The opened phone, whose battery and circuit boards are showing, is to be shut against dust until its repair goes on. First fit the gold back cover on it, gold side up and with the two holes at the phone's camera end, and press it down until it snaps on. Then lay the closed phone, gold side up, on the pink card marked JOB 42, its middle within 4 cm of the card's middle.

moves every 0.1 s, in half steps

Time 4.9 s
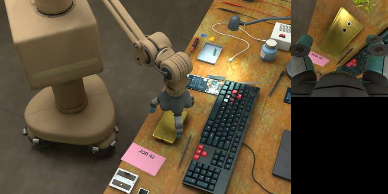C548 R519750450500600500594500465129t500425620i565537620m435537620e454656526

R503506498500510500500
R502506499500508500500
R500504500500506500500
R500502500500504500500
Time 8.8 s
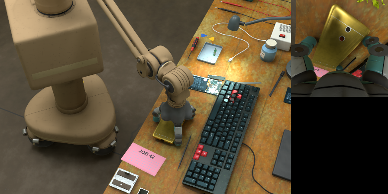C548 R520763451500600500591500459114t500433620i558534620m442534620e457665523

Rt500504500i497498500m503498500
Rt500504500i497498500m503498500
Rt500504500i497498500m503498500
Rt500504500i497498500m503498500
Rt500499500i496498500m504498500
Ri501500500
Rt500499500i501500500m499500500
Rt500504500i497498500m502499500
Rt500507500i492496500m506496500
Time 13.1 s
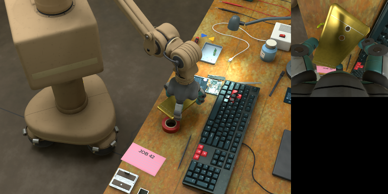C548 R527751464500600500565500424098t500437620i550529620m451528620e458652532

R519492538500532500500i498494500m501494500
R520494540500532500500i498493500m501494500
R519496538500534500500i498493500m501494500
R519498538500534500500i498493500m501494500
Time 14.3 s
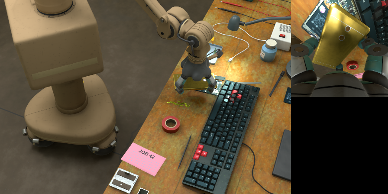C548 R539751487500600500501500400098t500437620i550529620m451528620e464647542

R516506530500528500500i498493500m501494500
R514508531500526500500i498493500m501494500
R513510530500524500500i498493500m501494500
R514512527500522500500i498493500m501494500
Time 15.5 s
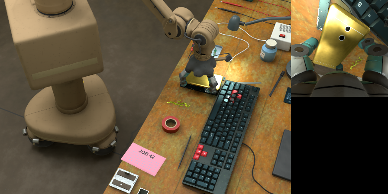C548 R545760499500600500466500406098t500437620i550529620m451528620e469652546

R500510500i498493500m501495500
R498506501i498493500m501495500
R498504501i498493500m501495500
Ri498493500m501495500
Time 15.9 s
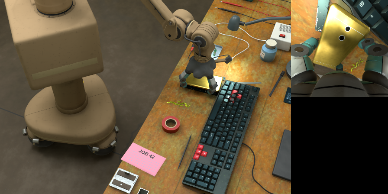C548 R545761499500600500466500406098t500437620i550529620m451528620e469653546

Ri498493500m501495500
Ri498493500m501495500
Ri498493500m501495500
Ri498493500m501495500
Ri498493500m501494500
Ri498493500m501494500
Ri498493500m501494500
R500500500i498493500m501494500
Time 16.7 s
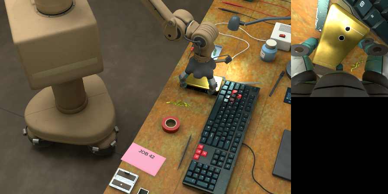C548 R545761499500600500466500406098t500436620i550529620m451529620e469653546

R500502500500502500500i498494500m501494500
R500504500i498494500m502494500
R498506501i499494500m502494500
R498506501500502500500i499494500m502494500
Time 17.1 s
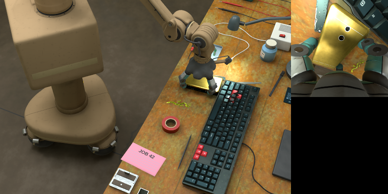C548 R545763499500600500465500406099t500436620i550529620m450529620e469653546

R498508501i499494500m502494500
R500508500i499494500m502494500
R500506500i499494500m502494500
R500504500500502500500i499494500m502494500
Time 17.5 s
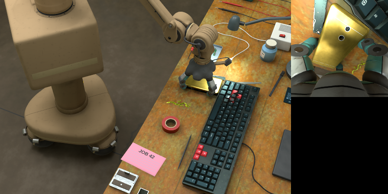C548 R545764499500600500464500407099t500436620i550529620m450529620e470654545

Ri499494500m502494500
Ri499494500m502494500
Ri499494500m502494500
Ri499494500m502494500
Ri499494500m502494500
Ri499494500m502494500
Ri499494500m502494500
Ri499494500m502494500
Ri499494500m502494500
Ri499494500m502494500
Ri499494500m502494500
Ri499494500m502494500
Ri499494500m502494500
R499500498500498500500i499494500m502494500
Ri499494500m502494500
R499500498500498500500i499494500m502494500
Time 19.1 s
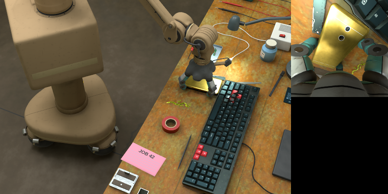C548 R545765499500600500464500407099t500436620i550529620m450529620e470655545

R499500498500498500500i499494500m502494500
R501500497500496500500i499494500m502494500
Ri499494500m502494500
R500500500i499494500m502494500
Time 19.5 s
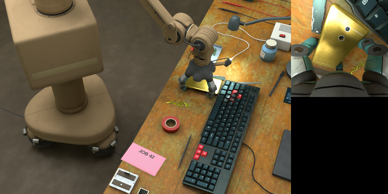C548 R545765499500600500466500406099t500436620i550529620m450529620e470655545

Ri499494500m502494500
Ri499494500m503494500
Ri499494500m503494500
Ri499494500m503494500
R500500500i499494500m503494500
R500502500i499494500m503494500
Ri499494500m503494500
R501502502i500494500m503494500
R500500500i500494500m503494500
Ri500494500m503494500
Ri500494500m503494500
Ri500494500m503494500
Ri500494500m503494500
Ri500494500m503494500
Rt500506500i499497500m502496500
Rt500501500i500499500m500499500
Rt500499500i501500500m499500500
hold
Ri502501500m499501500
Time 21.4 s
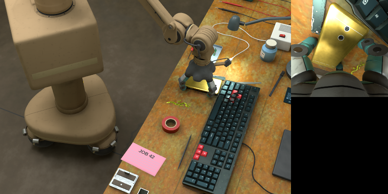C548 R545765499500600500466500406101t500433619i550529620m450529620e470655545

Rt500500501m498501500
Rt500497500i505503500m495503500
Rt500496500i506503500m494503500
Ri506503500m495503500
Rt500499500i505503500m498501500
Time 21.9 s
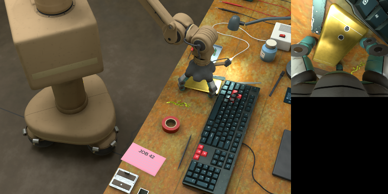C548 R545765499500600500466500406111t500430619i555532620m445532620e470655545

Rt500502500m501500500
Rt500503500
Rt500503500i499499500
Ri498499500
Ri497498500
Ri498499500
Ri498499500
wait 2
R500496500
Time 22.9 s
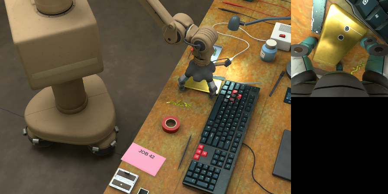C548 R545765499500600500466500406109t500433619i555532620m445532620e470655545

R500492500
R501488502i501501500m498501500
R499486503i503502500m497502500
R498484501
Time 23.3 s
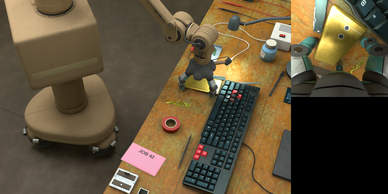C548 R545763499500600500466500406110t500433619i556532620m444532620e470654545

R499484498
R500488500
R500492500
hold
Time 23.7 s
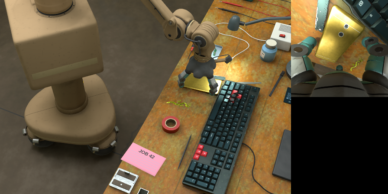C548 R545761499500600500466500406113t500433619i557533620m442533620e469652546

hold
hold
Rt500504500i498499500m502499499
Rt500508500i494497499m505497499
Rt500510500i492495500m507496500
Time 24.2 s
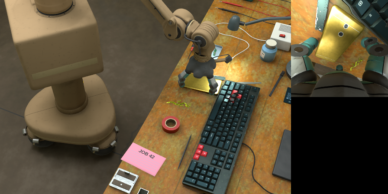C548 R545760499500600500466500406105t500438619i554531619m445532619e469652546

Rt500511500i490494500m509495500
Rt500511500i490494500m510494500
Rt500512500i490494500m510494500
Rt500512500i490494500m510494500
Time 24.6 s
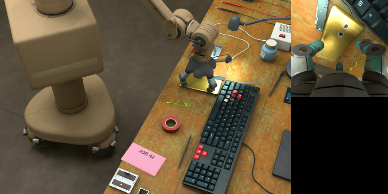C548 R545760499500600500466500406080t500451620i544525620m455526620e469652546

Rt500512500i490494500m510494500
Rt500512500i490494500m510494500
Rt500512500i489494500m511494500
Rt500506500i489494500m511494500
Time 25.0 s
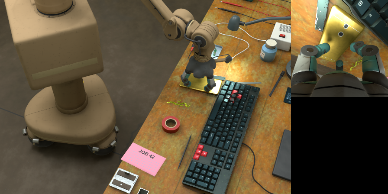C548 R545760499500600500466500406054t500465620i533519620m466519620e469652546

Rt500505500i495497500m505497500
Rt500504500i495497500m505497500
Rt500502499i498499499m502499499
Rt500504498i494497497m506496497
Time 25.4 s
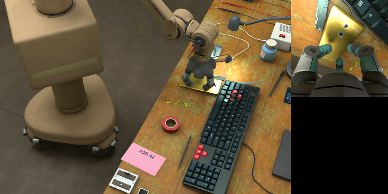C548 R545760499500600500466500406043t500469619i527516620m472516620e469652546

Rt500501500i499500500m501499500
R501498502t500502500i497498499m503498499
Rt500504499i495497498m505497498
R502498503t500499501i501500501m500500501
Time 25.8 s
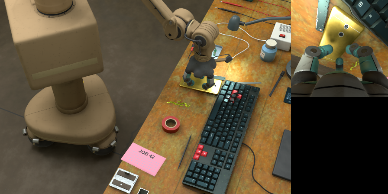C548 R545760499500600500466500406034t500472618i523514618m476514618e469652546

R502500503
R503500505
R503500505t500499500
R503498505
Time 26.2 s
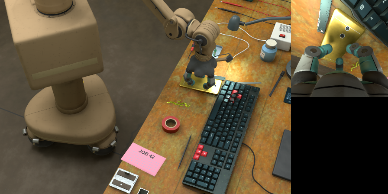C548 R546760500500600500466500406039t500470620i526515620m474515620e469652546

R503498505
R503500505
hold
R502500503
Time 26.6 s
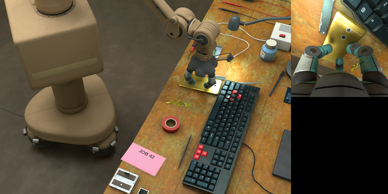C548 R546761501500600500466500406040t500470619i526515620m474515620e470652547

R501500504
R501502504
R501502502
R501502502
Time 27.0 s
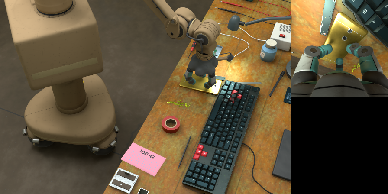C548 R547761501500600500466500406040t500470619i526515620m474515620e470653547

hold
hold
R500500500
hold
R501502502
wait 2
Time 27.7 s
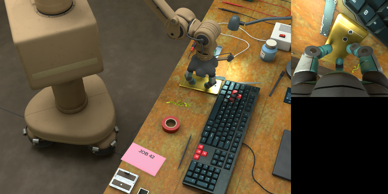C548 R547762502500600500466500406040t500470619i526515620m474515620e470653547

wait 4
R499500498
R500502500
hold
hold
R500500500
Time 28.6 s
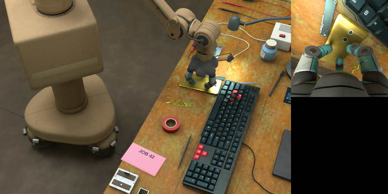C548 R547762502500600500466500406040t500470619i526515620m474515620e470653547

R500502500
hold
R498502501
hold
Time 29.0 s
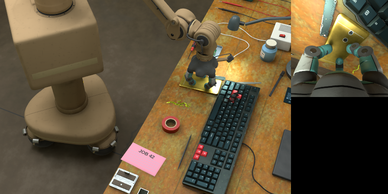C548 R547762502500600500466500406040t500470619i526515620m474515620e471654547

hold
R500502500
hold
R500500500
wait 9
R502500499i501501500
hold
R502500499
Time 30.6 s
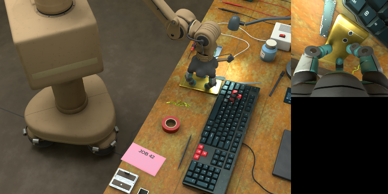C548 R547763501500600500466500406039t500470619i526515619m474515620e471654547

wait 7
R500502500i501501501
hold
hold
R502502499
hold
hold
hold
hold
R502504499
R502502499t500500501i502501502
hold
hold
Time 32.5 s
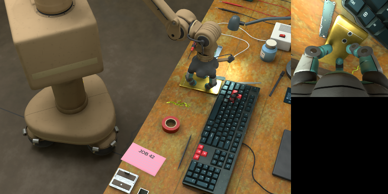C548 R548762501500600500466500406039t500470620i525515620m474515620e471654547

hold
Rt500499500i503502501
hold
Ri504502501
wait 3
Ri504502502
hold
R502504499
hold
hold
R502504499t500499500
Ri505503502
R503504498
Rt500499500
hold
